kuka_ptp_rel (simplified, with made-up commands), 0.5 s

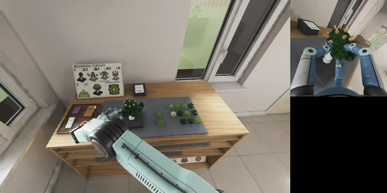R joints -37 69 59 99 -103 46, 574 162 947, 37 -93 -3, -93 -37 0, 33, tips 0 -24 146, 20 11 146, -22 13 146. Torso joints 269. Base. Head -20 42. Camera 52 182 1526, 70 -25 -67, -34 -94 0

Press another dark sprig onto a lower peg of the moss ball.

GRIP(43.7)
SET_thumb({thumb_x 0.0, thumb_y -15.8, thumb_z 3.8})
SET_index({index_x 18.2, index_y 11.2, index_z 5.6})
SET_middle({middle_x -16.1, middle_y 9.2, middle_z 5.4})
